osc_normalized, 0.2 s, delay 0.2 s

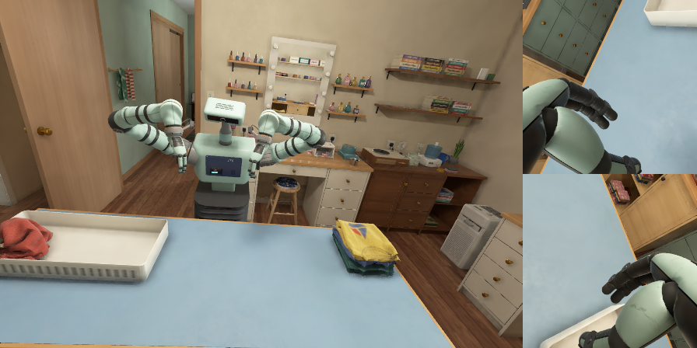R 446 -151 1143, -22 -11 -97, 87 43 -24, 44, tips 12 11 104, 18 68 106, 3 68 105. L 447 139 1142, -22 10 -97, -87 42 24, 44, tips 12 -11 105, 17 -68 105, 4 -68 105. Base. Camera 1297 49 1514, -91 12 -41, 8 99 11

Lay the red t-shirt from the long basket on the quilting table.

[-0.001, -0.003, 0.000, 0.000, 0.000, 0.000, -0.10, 0.000, 0.000, 0.000, 0.000, 0.000, 0.000, 0.000, 0.000, 0.000, -0.001, -0.003, 0.001, 0.000, 0.000, 0.000, -0.10, 0.000, 0.000, 0.000, 0.000, 0.000, 0.000, 0.000, 0.000, 0.000, -0.011, -0.410, 0.000]
